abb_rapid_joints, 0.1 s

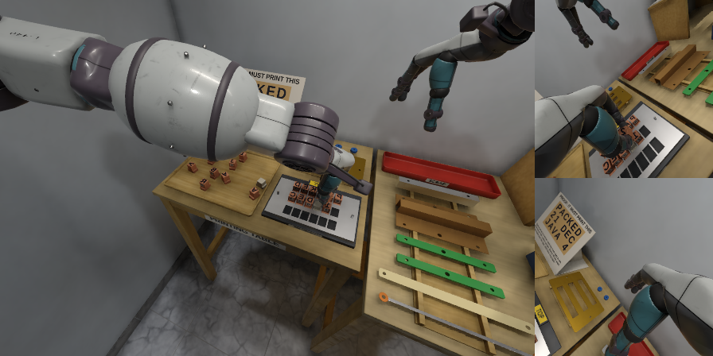R joints 88 64 -28 119 -115 95 -142, 685 -369 254, 0 0 -100, 100 0 0, 119, tips 21 -14 152, 30 130 154, 6 130 154. L joints 134 21 -105 124 54 -59 74, 570 -170 90, 2 -2 -100, -74 67 -3, 5, tips 22 -40 153, 24 -75 155, 9 -56 78. Torso joints 336. Base. Head -3 46. Camera 244 -4 487, 70 -3 -72, -5 -100 0
T_ROB_R: MoveAbsJ [88.2,64.4,-27.9,118.9,-115.2,94.8,-142.1], vmax, fine, tool0;
T_ROB_R: g_MoveTo 119.0;
T_ROB_R: Set_thumb [21.3,-13.5,151.9];
T_ROB_R: Set_index [29.9,129.6,153.6];
T_ROB_R: Set_middle [5.7,130.2,154.5];
T_ROB_L: MoveAbsJ [134.5,21.3,-104.9,124.1,54.1,-59.5,74.1], vmax, fine, tool0;
T_ROB_L: g_MoveTo 4.7;
T_ROB_L: Set_thumb [22.5,-40.0,152.8];
T_ROB_L: Set_index [24.1,-74.6,154.8];
T_ROB_L: Set_middle [8.8,-55.5,78.1];
Set_torso [336.5];
Set_base [0.0,0.0,0.0];
Set_head [-2.8,45.8];

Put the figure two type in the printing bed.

T_ROB_R: Set_thumb [21.3,-13.4,152.0];
T_ROB_R: Set_index [30.0,129.5,153.6];
T_ROB_L: MoveAbsJ [133.2,17.8,-103.6,125.0,50.5,-68.8,85.9], vmax, fine, tool0;
T_ROB_L: g_MoveTo 0.0;
T_ROB_L: Set_thumb [24.3,-52.7,149.0];
T_ROB_L: Set_index [26.1,-61.1,150.6];
T_ROB_L: Set_middle [8.8,-55.6,78.0];
